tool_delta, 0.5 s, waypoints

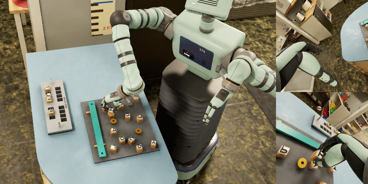R -34 1218 1045, 0 100 0, -99 0 10, 21, tips 12 22 104, 18 55 105, 4 56 105. L 352 973 841, 0 100 0, 63 0 78, 81, tips 13 10 103, 18 -89 104, 3 -90 105. Base. Camera 1308, 5 72 69, 100 -8 0

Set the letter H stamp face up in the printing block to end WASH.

R471695501500500465485t503521493i499486496m500493497 L500500500500500500500 B500500500
